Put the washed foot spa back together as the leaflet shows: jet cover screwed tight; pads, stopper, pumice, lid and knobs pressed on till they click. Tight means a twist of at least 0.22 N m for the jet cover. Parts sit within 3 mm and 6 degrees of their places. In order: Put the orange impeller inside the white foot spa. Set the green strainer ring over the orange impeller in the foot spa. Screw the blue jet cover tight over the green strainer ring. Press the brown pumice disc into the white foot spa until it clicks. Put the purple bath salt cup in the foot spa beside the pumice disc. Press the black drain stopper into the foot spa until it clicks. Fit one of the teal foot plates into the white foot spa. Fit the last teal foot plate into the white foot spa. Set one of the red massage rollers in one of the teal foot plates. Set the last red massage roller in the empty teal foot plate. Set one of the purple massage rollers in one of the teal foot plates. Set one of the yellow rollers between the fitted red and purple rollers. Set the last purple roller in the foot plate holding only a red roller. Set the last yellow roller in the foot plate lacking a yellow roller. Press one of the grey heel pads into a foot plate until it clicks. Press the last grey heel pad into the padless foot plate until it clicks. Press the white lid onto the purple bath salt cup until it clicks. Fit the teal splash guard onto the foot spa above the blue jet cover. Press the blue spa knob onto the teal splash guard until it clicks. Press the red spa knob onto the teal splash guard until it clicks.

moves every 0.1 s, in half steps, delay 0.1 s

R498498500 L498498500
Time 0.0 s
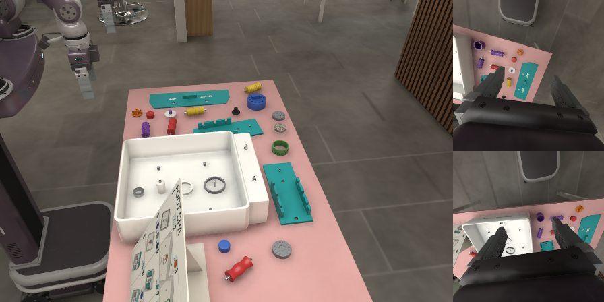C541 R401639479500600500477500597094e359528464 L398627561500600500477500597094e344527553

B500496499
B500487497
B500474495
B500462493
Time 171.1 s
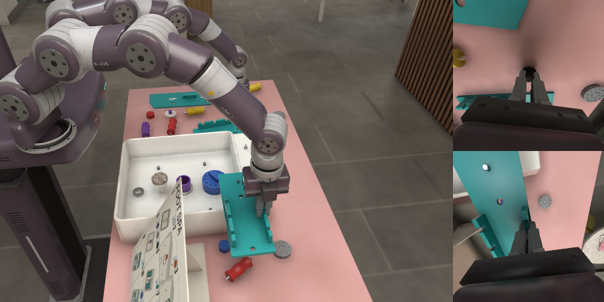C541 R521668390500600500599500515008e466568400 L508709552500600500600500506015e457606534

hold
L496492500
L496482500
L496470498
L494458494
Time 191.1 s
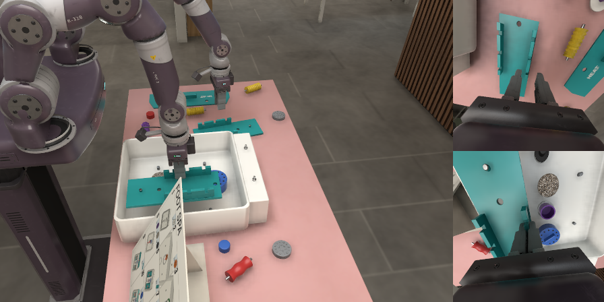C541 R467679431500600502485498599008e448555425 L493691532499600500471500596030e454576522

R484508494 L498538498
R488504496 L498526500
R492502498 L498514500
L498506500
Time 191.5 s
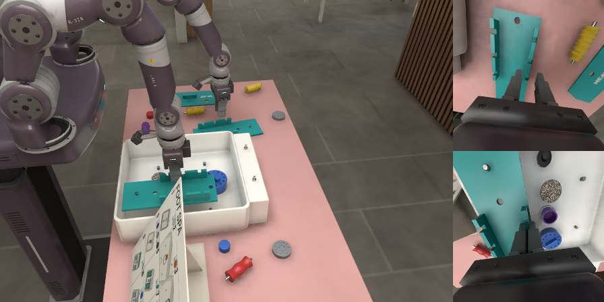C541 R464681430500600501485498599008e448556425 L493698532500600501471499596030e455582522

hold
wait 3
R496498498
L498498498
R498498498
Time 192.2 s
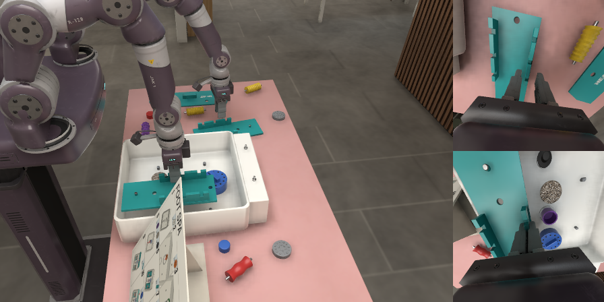C541 R464681430499600501485498599008e448556425 L493698532500600501471499596030e455582522

R498498498
hold
hold
R498502500
R498508500
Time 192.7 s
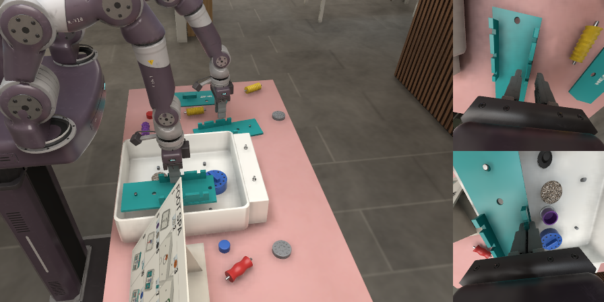C541 R464682430499600501485498599008e448556425 L493698531500600501471499596030e455582522

R496516500
R494522500
R496528502
R496534502
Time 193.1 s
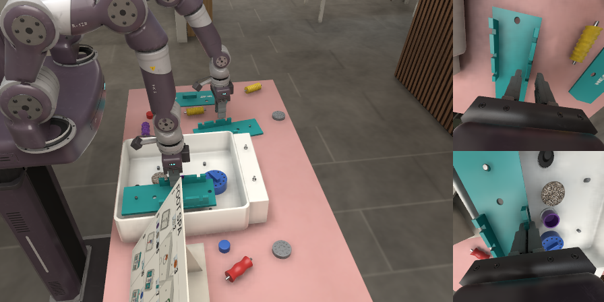C541 R464687430499600501485499599008e450561426 L493698531500600501471499596030e455582522

R496538502
R498538500
R496534500
R496532500502500498500
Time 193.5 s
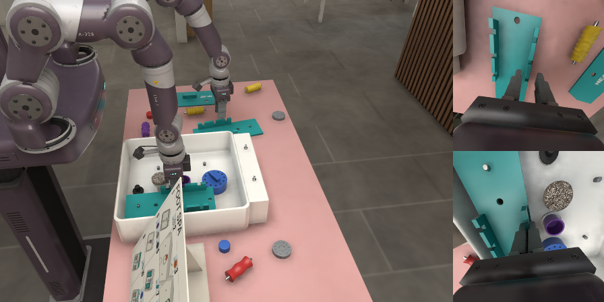C541 R464696431499600501485498599008e452570426 L493698531500600501471499596030e455582522

R496528500
R496522498
R498516496
R500510498
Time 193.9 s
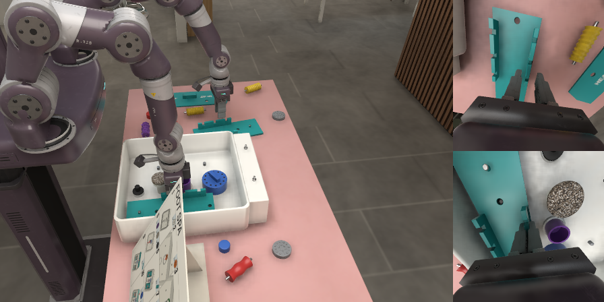C541 R463702430500600502485498599008e450576426 L492698531500600501471499596030e455582522

hold
hold
hold
hold
R498498498498498500500
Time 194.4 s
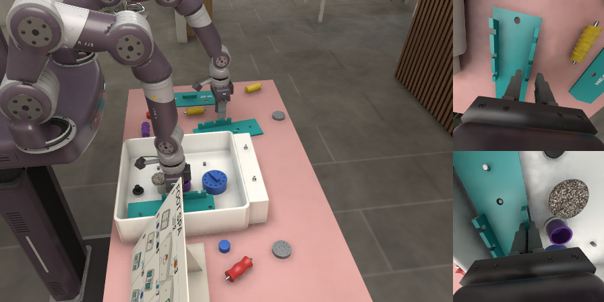C541 R464703430500600502485498599008e450577426 L493698531500600501471499596030e455582522

hold
R498500500
hold
R498500498
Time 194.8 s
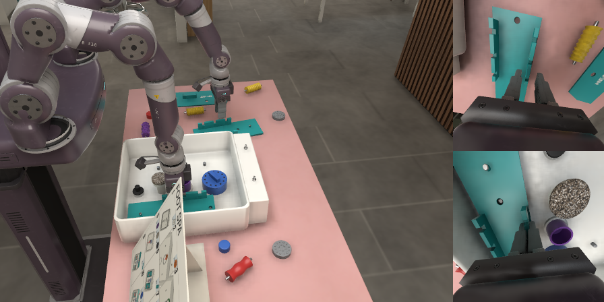C541 R464703430500600501485499599008e452577426 L493698531500600501471499596030e455582522

R498502498
R498502500
R498502500
R498504498
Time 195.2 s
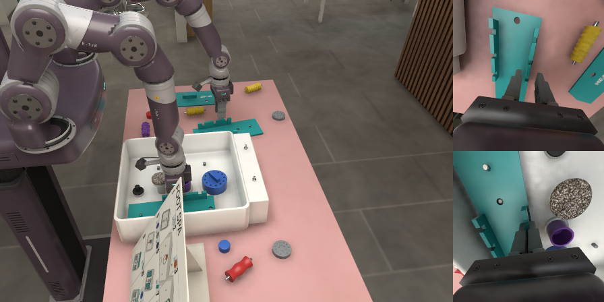C541 R464704430500600501485499599008e452578426 L493698531500600501471499596030e455582522

R498504498
R496502498
R496502498
R496502498
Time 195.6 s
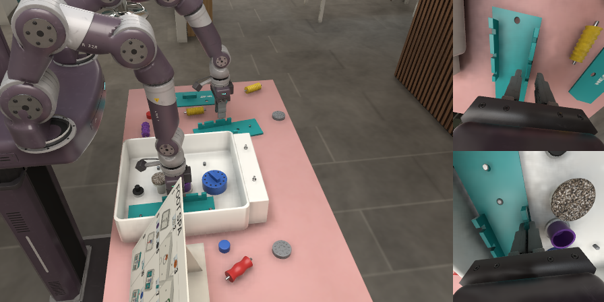C541 R464705430500600501485499599008e452579426 L493698531500600501471499596030e455582522

R498502498
R498504498
R498498498500500500500
hold
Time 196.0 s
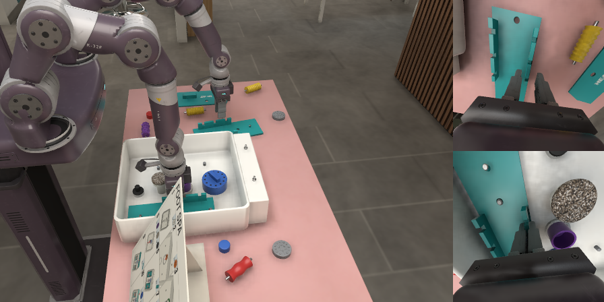C541 R464705430500600500485499599008e453579427 L493698532500600501471499596030e455582522

hold
hold
hold
hold
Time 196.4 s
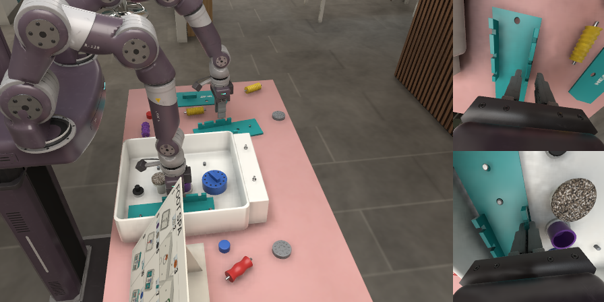C541 R464705430500600501485499599008e453579426 L492698531500600501471499596030e455582522

R498498498
hold
R498500500
hold
hold
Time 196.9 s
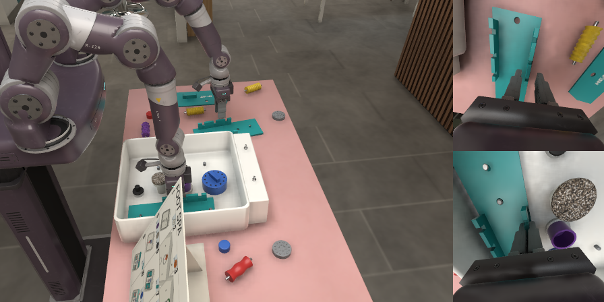C541 R464705430500600501485499599008e454579427 L492698531500600501471499596030e455582522

R498500498
R498502498
hold
R498504498
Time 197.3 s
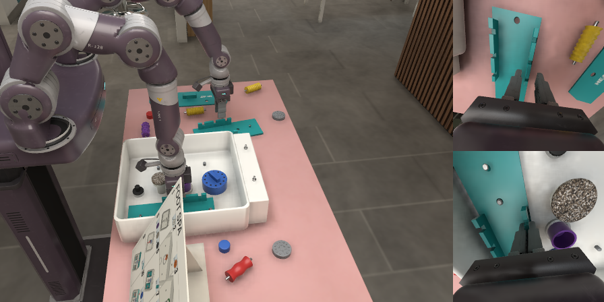C541 R464705430500600500485500599008e454579427 L492698532500600501471499596030e455582522

hold
R498506500
hold
hold
R498508500
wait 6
R498508500502498500500
R500508500
R500508500504498500500
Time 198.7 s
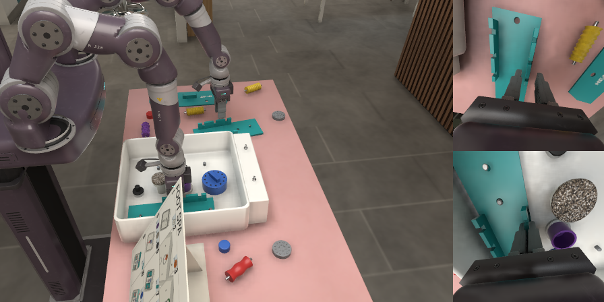C541 R464705430500600500485499599008e454579427 L492698531500600501471499596030e455582522

hold
hold
R500508500504498500500
R500508502506498500500
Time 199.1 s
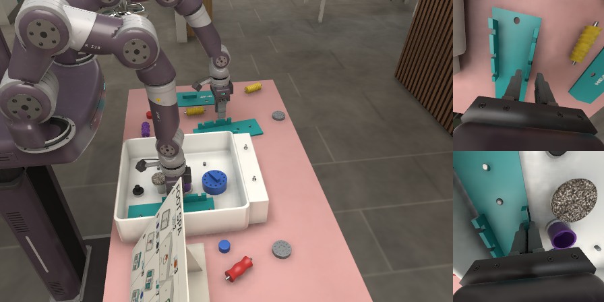C541 R464705430500600501485499599008e452579426 L492698532500600501471499596030e455582522

hold
hold
hold
hold
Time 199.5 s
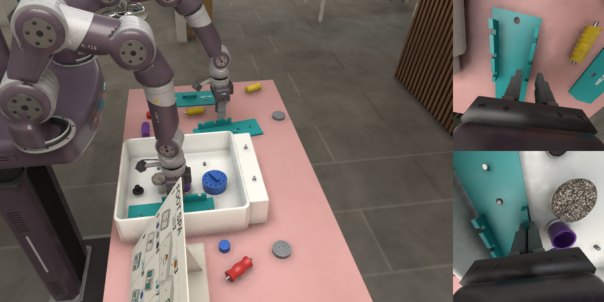C541 R464705430500600502485498599008e451579426 L492698531500600501471499596030e455582522

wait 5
R498510502
hold
R498512500506498500500
hold
hold
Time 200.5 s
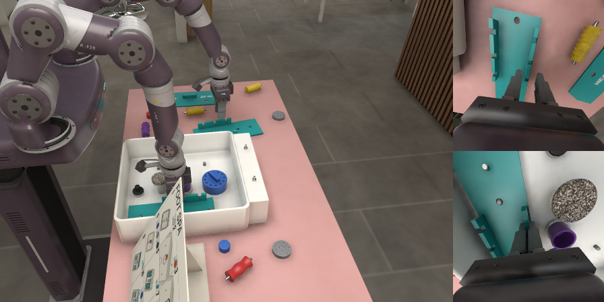C541 R464705430500600503485497599008e450580425 L492698532500600501471499596030e455582522

R498514500506498502500
hold
hold
R498516500506500502500
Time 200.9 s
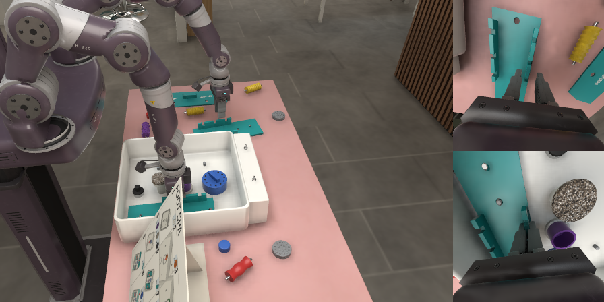C541 R464705430500600503485497599008e449580424 L492698532500600501471499596030e455582522

hold
hold
hold
hold
hold
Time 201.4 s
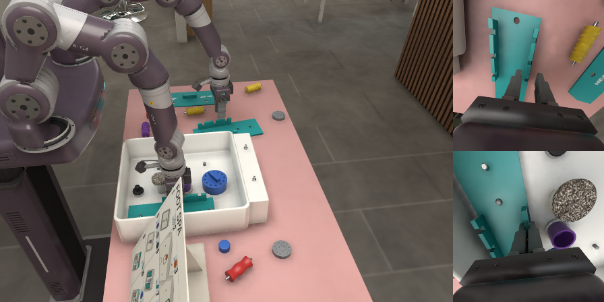C541 R464705430500600504485496599008e448580424 L492698532500600501471499596030e455582522

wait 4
R498514500
R498512498
R498510498502498500500
R498508496
R498506496502498500500
hold
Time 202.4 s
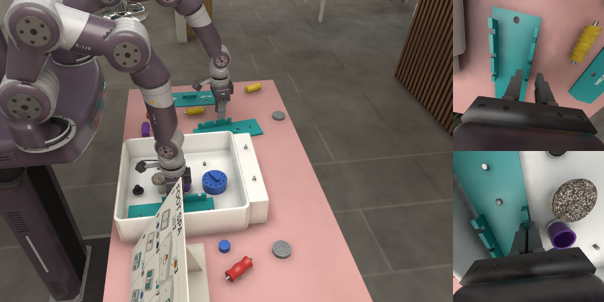C541 R464705430500600503485497599008e449580425 L493698532500600500471500596030e455582522

R498502496500498500500
R498500496
R498498498500500500500
R498496498
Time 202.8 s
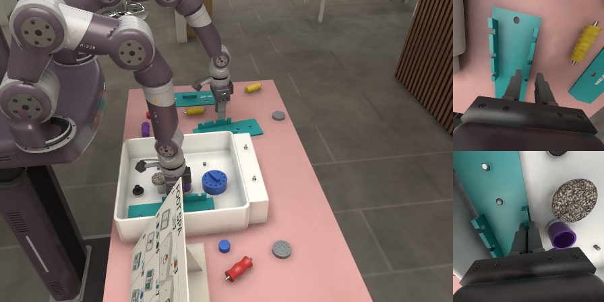C541 R464705430500600502485498599008e450579425 L493698532500600501471499596030e455582522

hold
hold
hold
hold
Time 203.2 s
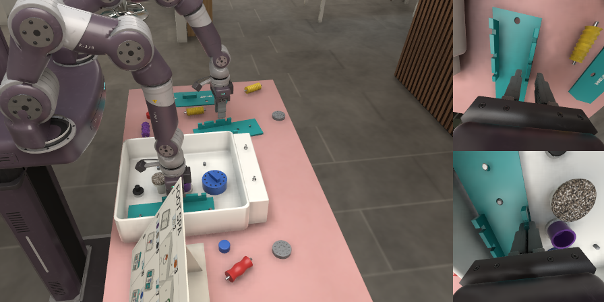C541 R464705430500600502485498599008e450579425 L492698531500600501471499596030e455582522

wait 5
R498498500
R498496500
hold
R498496500
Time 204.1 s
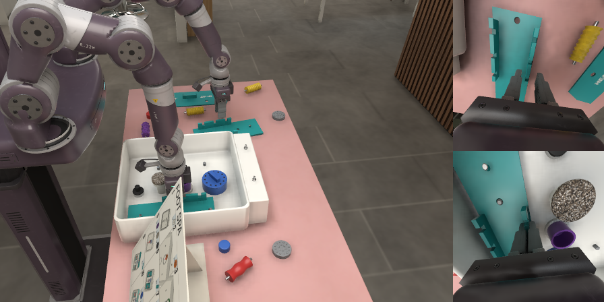C541 R464705430500600502485498599008e450579425 L493698531500600501471499596030e455582522

R498496500
hold
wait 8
R498500498
hold
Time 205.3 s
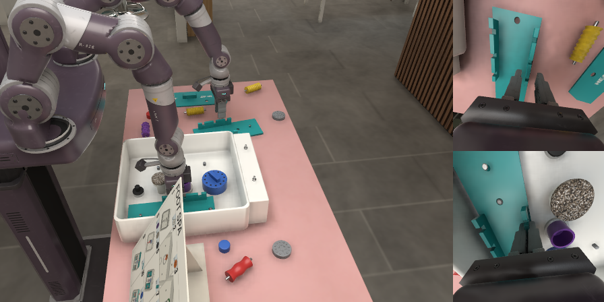C541 R464704430500600502485498599008e450579426 L493698531500600501471499596030e455582522

R496500498
hold
R498500498500500500514
R498500498500500500512
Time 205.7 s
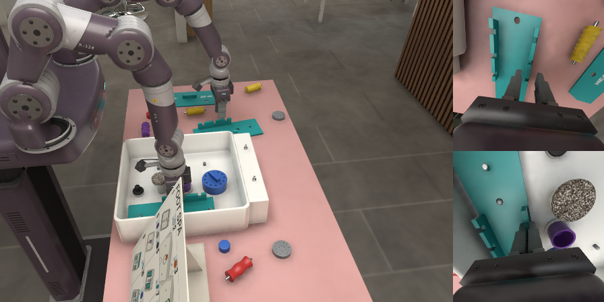C541 R464705430500600502485498599008e450579425 L493698531500600501471499596030e455582522

hold
hold
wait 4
R500494500
R500488500498500500500
